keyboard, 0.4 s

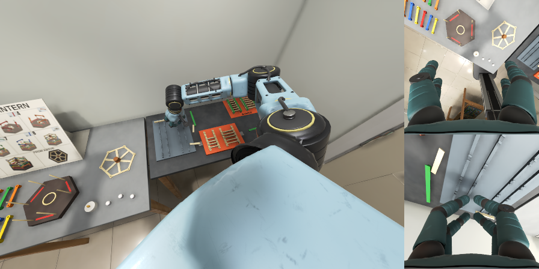R -140 551 447, -17 95 26, -74 4 -67, 6, tips 18 -11 131, 19 11 131, -19 11 131, -19 -11 131. L -520 250 77, 0 100 0, 69 0 73, 112, tips 19 66 131, 19 -66 131, -19 -66 131, -19 66 131. Base. Head -47 57. Camera 1430, 0 84 55, 100 0 0

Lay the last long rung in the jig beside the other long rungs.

R> a53 w17 k1 q30 x1
